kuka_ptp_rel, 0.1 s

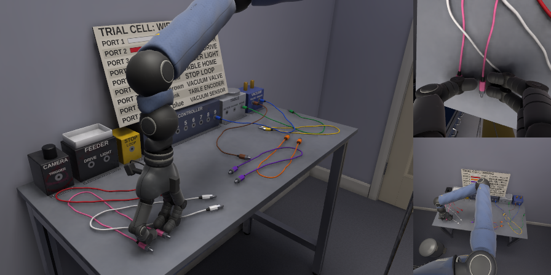R joints 82 19 -110 105 -64 -14 -87, 639 51 4, 2 9 -100, -15 -98 -10, 16, tips 0 -20 158, 15 19 160, -15 18 160. Torso joints 791. Camera 329 552 505, 33 -85 -41, -93 -36 0

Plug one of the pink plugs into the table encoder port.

PTP_REL {A1 0.05, A2 0.03, A3 0.02, A4 -0.02, A5 -0.02, A6 0.06, A7 -0.05}
GRIP(6.7)
